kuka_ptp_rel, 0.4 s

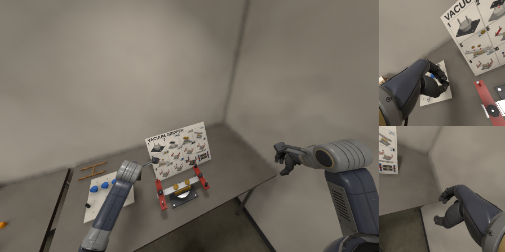R joints 82 51 -54 123 42 -105 27, 393 -391 369, 0 0 -100, 92 -39 0, 44, tips 15 18 124, 24 76 125, 6 76 125, -10 40 66, -22 39 59. L joints 46 21 -61 104 -9 -88 46, 492 234 195, 0 1 -100, -87 -50 -1, 8, tips 14 -35 124, 23 -57 126, 6 -59 125, -10 -43 56, -22 -42 51. Torso joints 780. Base. Camera 119 -6 804, 79 -5 -61, -7 -100 0

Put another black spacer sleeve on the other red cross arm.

R: PTP_REL {A1 -0.01, A2 0.06, A3 0.08, A4 0.11, A5 0.08, A6 -0.12, A7 0.07}
R: GRIP(44.2)
L: PTP_REL {A1 -11.40, A2 5.34, A3 -1.57, A4 -1.78, A5 2.79, A6 -2.98, A7 5.30}
L: GRIP(0.0)
